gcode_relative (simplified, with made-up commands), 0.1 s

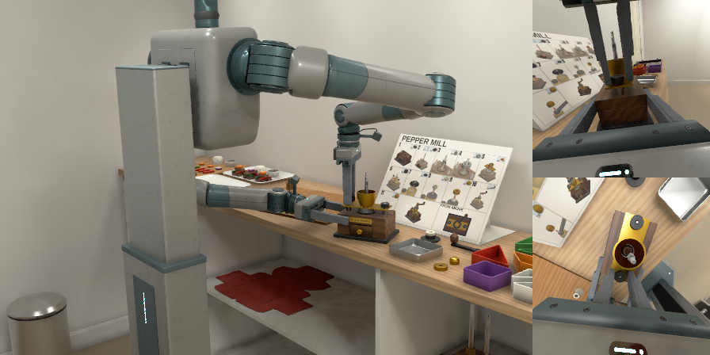R 488 -74 112, 0 0 -100, -85 -52 0, 30. L 492 -78 58, 39 -91 -9, -92 -40 0, 100. Base. Camera -841 -1401 607, 59 78 -22, 79 -61 -3

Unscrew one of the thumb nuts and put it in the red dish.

T1 G91 G1 X0.0 Y0.0 Z0.0 A0.0 B0.0 C-0.4 S30.1
T2 G91 G1 X0.0 Y0.0 Z0.0 A0.0 B0.0 C0.0 S89.9
